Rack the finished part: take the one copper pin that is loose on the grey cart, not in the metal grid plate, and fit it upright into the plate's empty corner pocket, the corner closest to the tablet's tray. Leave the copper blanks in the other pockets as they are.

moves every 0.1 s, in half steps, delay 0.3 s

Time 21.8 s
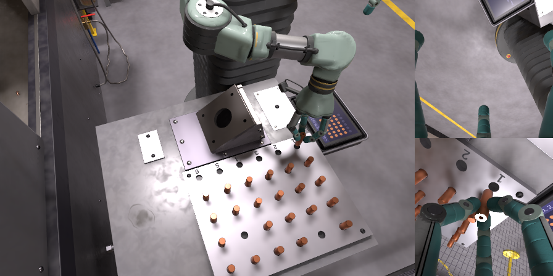C560 R563658342494595468594516530010t500487646i511507646m489507647e497590370 L610595396500600500405500467142t500582647i571459647m429459647e653548450

R500502502503500497500
R500504500507500496500
R500506500507500496500
R498506500507500496500
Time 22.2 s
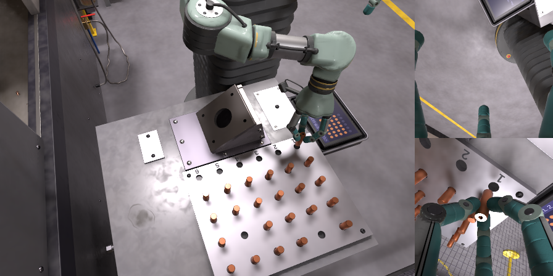C560 R563658342494595468594516530010t500486646i511506646m489506646e497590370 L610595396500600500405500467142t500582647i571459647m429459647e653548450

R498508500507500496500
R498508499507500496500
R498508499
R498508499506500499500
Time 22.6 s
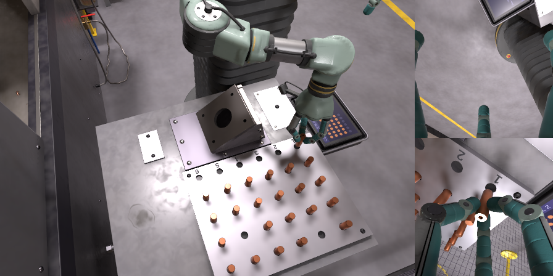C560 R563659342496596472594513531010t500486646i511506646m489506646e497592370 L610595396500600500405500467142t500582647i571459647m429459647e653548450

R498506500
R498504500
hold
R498500500
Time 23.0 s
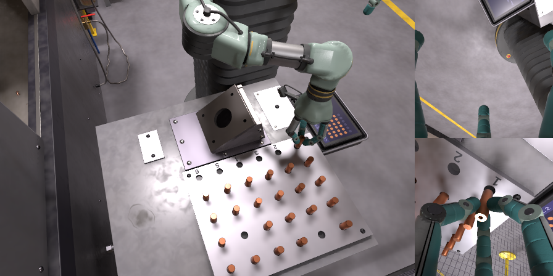C560 R563661341497597476594511531010t500486646i511506646m489506646e496593370 L610595396500600500405500467142t500582647i571459647m429459647e653548450

hold
hold
hold
hold
R497498505
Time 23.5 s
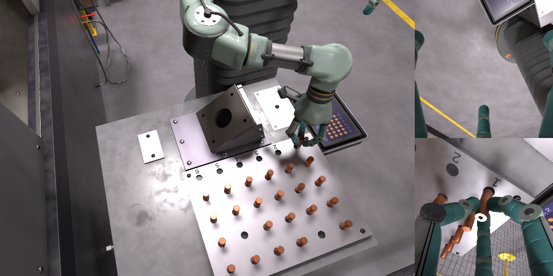C560 R563662341497597476594510531010t500486646i511506646m489506646e497594370 L610595396500600500405500467142t500582647i571459647m429459647e653548450

hold
R497500505
R497500503
R499502502
R498504500
R498506500
